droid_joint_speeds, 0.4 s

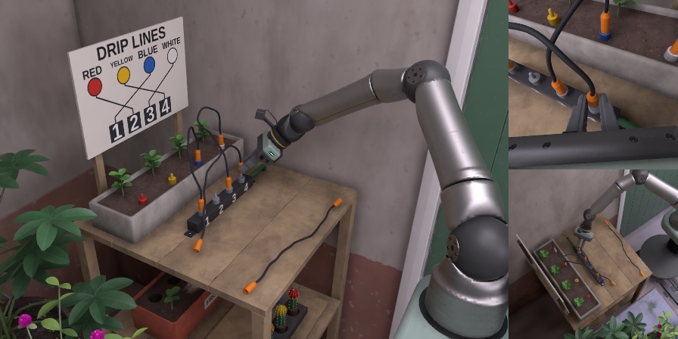R joints 57 55 42 85 19 28 -82, 691 -231 82, 63 36 -69, 49 -87 0, 15. Torso joints 529. Base. Camera 41 819 790, 44 -75 -50, -86 -51 1

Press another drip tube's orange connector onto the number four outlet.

[-0.01, 0.04, 0.00, 0.00, -0.01, -0.03, -0.02, 1.00, 0.000, 0.000, 0.000, 0.000]
